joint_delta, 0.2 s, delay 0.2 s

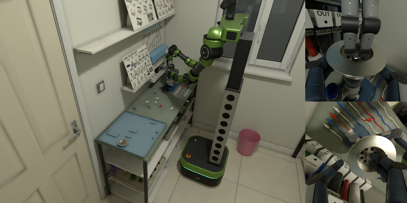R joints 9 21 94 -21 -82 -150, 615 -346 1031, -2 0 -100, -74 68 2, 60, tips 0 -39 146, 12 39 146, -12 38 146. L joints -38 28 50 85 -51 4, 583 -321 1000, 62 -74 -26, -76 -65 0, 69, tips 0 42 145, 12 -44 147, -12 -44 147. Torso joints 738. Base. Camera -169 1647 1980, 37 -74 -56, -89 -45 0

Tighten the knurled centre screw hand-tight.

R482531410273247996494t500500500i500487502m500500501 L501499505499498505485t500483497i500515499m500514499 T498 B500500500
